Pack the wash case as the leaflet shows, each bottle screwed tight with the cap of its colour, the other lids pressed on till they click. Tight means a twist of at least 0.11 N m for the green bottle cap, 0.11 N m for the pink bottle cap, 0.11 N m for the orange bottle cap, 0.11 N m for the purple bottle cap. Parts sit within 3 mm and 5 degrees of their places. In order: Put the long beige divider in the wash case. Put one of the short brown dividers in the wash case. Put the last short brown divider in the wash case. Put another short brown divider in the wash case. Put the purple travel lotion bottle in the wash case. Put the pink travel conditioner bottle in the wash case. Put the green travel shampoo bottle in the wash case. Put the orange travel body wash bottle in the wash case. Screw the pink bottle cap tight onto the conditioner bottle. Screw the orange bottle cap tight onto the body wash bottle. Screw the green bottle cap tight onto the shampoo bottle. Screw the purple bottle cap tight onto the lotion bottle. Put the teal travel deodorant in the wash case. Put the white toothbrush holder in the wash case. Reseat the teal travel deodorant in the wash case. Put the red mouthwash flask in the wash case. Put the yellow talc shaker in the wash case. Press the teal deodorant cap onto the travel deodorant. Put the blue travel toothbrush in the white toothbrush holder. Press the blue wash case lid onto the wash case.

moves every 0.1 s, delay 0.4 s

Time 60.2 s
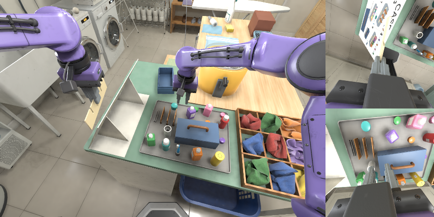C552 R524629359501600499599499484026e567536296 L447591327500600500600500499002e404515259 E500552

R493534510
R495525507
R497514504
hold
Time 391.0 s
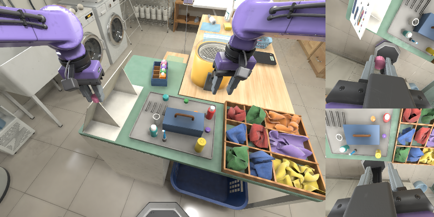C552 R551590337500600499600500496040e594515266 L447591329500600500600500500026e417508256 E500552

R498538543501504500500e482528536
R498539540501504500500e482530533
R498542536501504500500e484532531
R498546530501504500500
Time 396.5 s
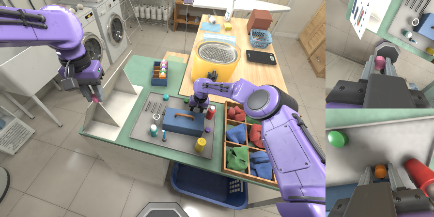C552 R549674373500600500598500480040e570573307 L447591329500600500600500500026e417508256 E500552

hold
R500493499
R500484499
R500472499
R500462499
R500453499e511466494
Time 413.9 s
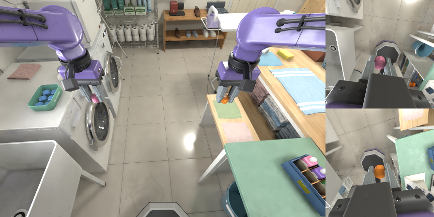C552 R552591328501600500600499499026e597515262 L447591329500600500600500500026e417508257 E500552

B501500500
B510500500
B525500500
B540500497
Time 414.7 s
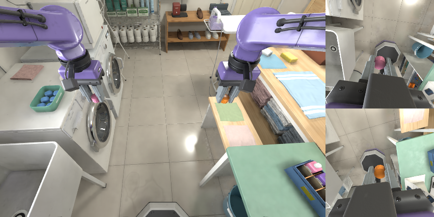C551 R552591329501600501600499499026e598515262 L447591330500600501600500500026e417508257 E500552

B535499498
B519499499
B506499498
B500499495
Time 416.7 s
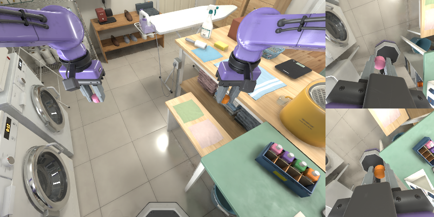C552 R553592328501600499600499499026e597515263 L448592329500600500600500500026e416508253 E500552

B512498415
B513498415
B512498416
B512498417
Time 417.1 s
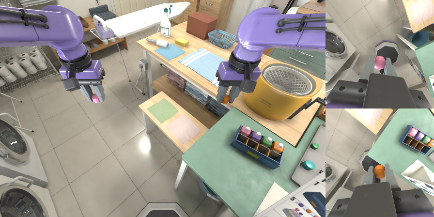C552 R553592328501600499600499499026e596515263 L448592329500600500600500500026e416508253 E500552

B511498420
B511498422
B511498425
B510498428
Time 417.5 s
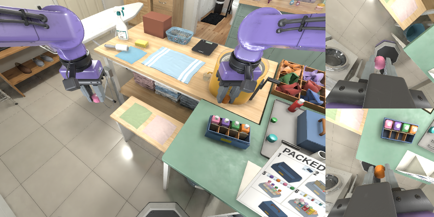C552 R553592328501600499600499499026e596515263 L448591329500600500600500500026e416508253 E500552

B509498434
B508498438
R499499499 B508498443
L499500499 B507498448
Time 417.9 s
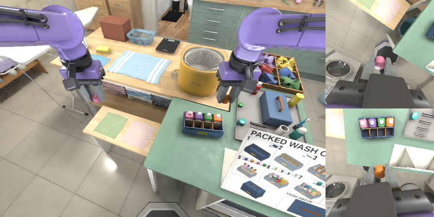C552 R553591328501600500600499499026e597515263 L448591329500600500600500500026e416508254 E500552

B506498455
R499500500 B505498461
B504498467
B503498474
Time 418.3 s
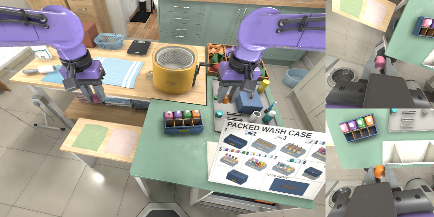C552 R553591328501600500600499499026e597515262 L448591329500600500600500500026e416508254 E500552

L499499499 B502498481
R499500500 B501498488
L498500499
hold
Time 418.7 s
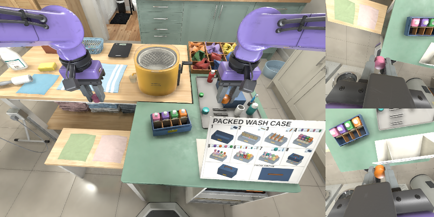C552 R553592328501600499600499499026e597515261 L447592329500600500600500500026e417508255 E500552

hold
hold
R500500500
hold
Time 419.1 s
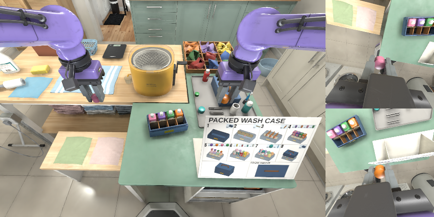C552 R552592328501600499600499499026e597515261 L447591329500600500600500500026e417508256 E500552

hold
hold
L503502502500497500500 B500500500
L507503504500494500500
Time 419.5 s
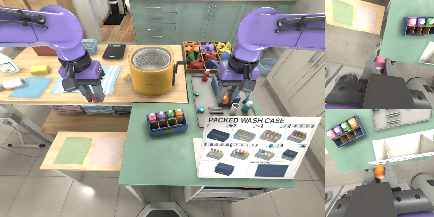C552 R552592328501600500600499499026e597515261 L447591329500600500600500500026e417508256 E500552

L511506507500489500500
L515507510500486500500
L518509512500483500500
L520509513500481500500
L521510513501479500500
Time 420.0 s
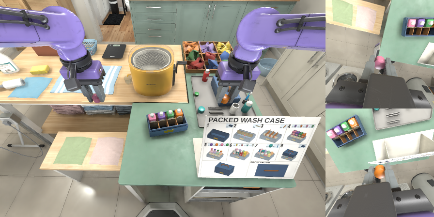C552 R552591328501600500600499499026e598515261 L448592330500600500600500503026e418508257 E500552

L520511512501479500500
L521511512501479500500
L521511513500479499500
L521511514500478499500
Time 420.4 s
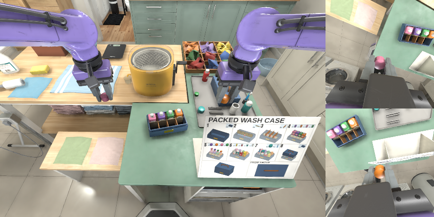C552 R552592328501600500600499499026e597515261 L454595333500600499598500522026e426507261 E500552

L520511515500479500500
L520511514501479500500
L521511514501479500500
L521512513501479499500
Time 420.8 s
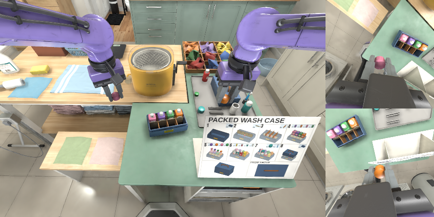C552 R552592328501600500600499499026e597515261 L461599338500600500589500546026e435508266 E500552

L521512513500479500500
L521512513500479500500
L521512514500479500500
L520514514501479500500
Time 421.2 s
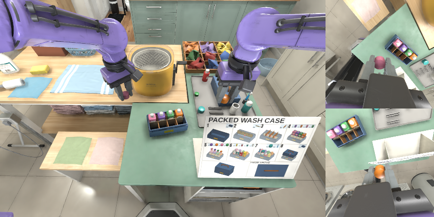C552 R552592328501600500600499499026e597515261 L468602342500600500574500567026e444511271 E500552

L518517513501479500500e516515514
L516523512501478500500e509516517
L514528512501478499500e506518519
L513532512501479499500e503520521
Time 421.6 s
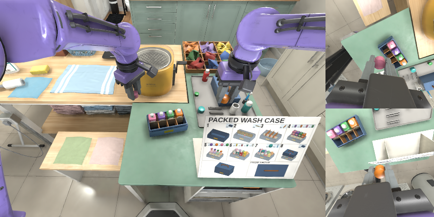C552 R552592328501600500600499499026e597515261 L475607347500600499555501583026e452515276 E500552

L512535512500479499500e505522521
L512535511500479500500e503524521
L510535511500479500500e504524520
L510536510501480500500e502525519
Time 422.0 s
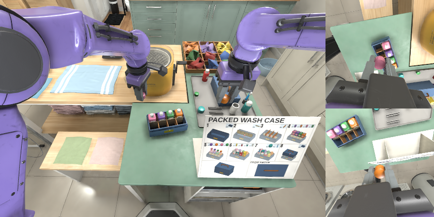C552 R552591328501600500600499499026e597515261 L481614352499600500531500595026e457520281 E500552

L509538509501482500500e504526518
L506541506501488500500
L503541504
L501536501501498500500e500520512
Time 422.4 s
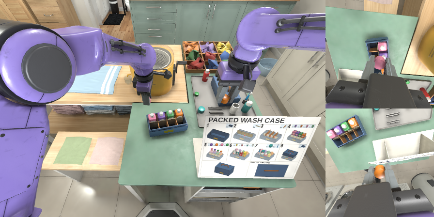C552 R552592328501600500600499499026e597515261 L485626356500600499507501600026e458529289 E500552

L500528500e495516510
L500516499
hold
hold
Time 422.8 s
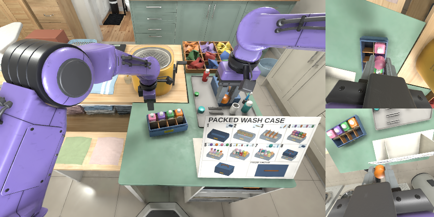C552 R552591328501600500600499499026e597515261 L488640358500600500490500599026e460538294 E500552

L500500500
L500500500
hold
hold
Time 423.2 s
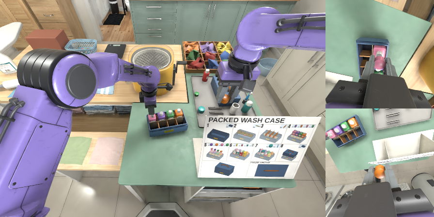C552 R552591328501600499600499499026e598515261 L488647358500600500490500599026e459542297 E500552

L500501500
hold
L501502500
L500503501
L500503501
L500503500
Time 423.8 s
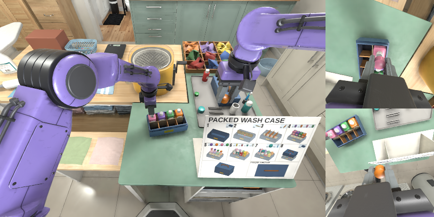C552 R552591328501600500600499499026e597515261 L488647358500600500490500599026e459542297 E500552

L500503500
L500503499
L500504500
L500504500
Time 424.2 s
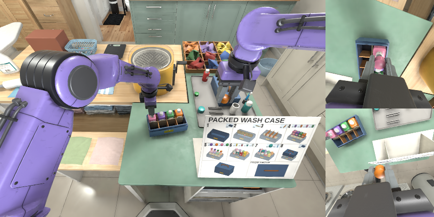C552 R552591328501600500600499499026e597515261 L488648358500600500490500599026e459543297 E500552

L500504500
L500503500
L499503500
L499503500
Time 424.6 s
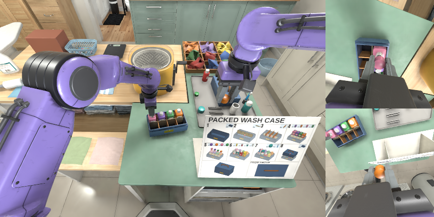C552 R552591328501600500600499499026e597515261 L488649358500600500490500599026e459543298 E500552

L499503499
L500503499
L500504499
L500504499
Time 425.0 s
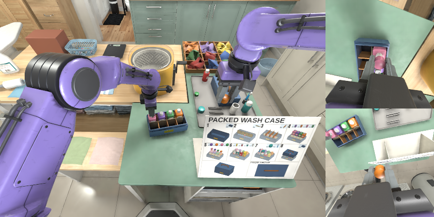C552 R552591328501600500600499499026e597515261 L488650358500600500490500599026e459544298 E500552

L500504499
L500503500
L501504500
L501504500
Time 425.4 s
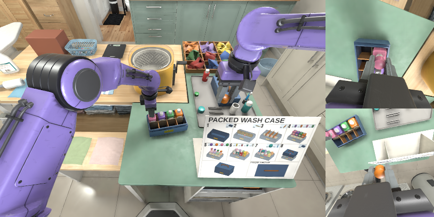C552 R552591328501600500600499499026e597515261 L488652358500600500490500599026e459545298 E500552

L500504500
L500504500
L500503500
L500503500
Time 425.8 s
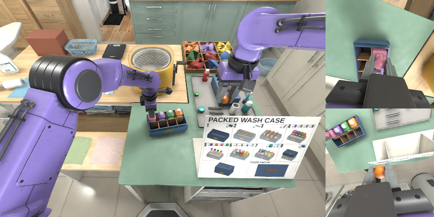C552 R552591328501600500600499499026e597515261 L488653358500600500490500599026e460545299 E500552

L500503500
L500503500
L500500500
hold
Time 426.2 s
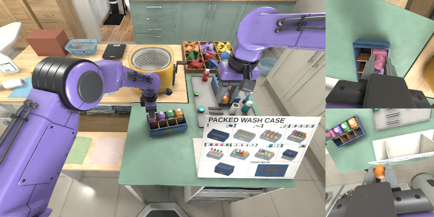C552 R552591328501600500600499499026e597515261 L488654358500600500490500599026e460546299 E500552

hold
hold
hold
hold
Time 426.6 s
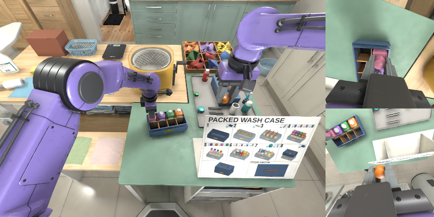C552 R552591328501600500600499499026e597515261 L488655358500600500490499599026e460547299 E500552

hold
L500500500499507500500
L500501500499518500500
L500502500500528500500
L500503499500533500500
L500503499500535500500
L500503499499535500500
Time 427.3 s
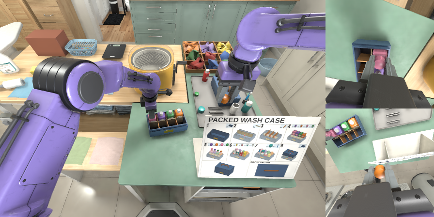C552 R552591328501600500600499499026e597515261 L488655358500600500491500600026e460547299 E500552

L500502499499535500500
L500502499499535500500
L500502499499536500500
L500503499499536500500
